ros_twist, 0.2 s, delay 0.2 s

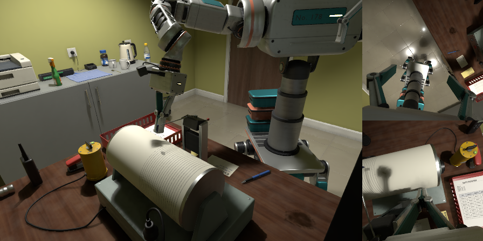R 519 -646 989, 23 -24 -94, -71 -71 0, 0. L 419 -10 1202, 0 0 -100, 0 -100 0, 144. Camera 1108 -559 1317, -89 -3 -46, 0 100 -5

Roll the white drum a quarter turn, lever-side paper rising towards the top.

right_twist: {linear: {x: 0.002, y: 0.003, z: -0.002}, angular: {x: 0.00, y: 0.00, z: 0.00}}
right_gripper: {position: 0.000}
left_twist: {linear: {x: 0.000, y: 0.000, z: 0.000}, angular: {x: 0.00, y: 0.00, z: 0.00}}
left_gripper: {position: 0.144}
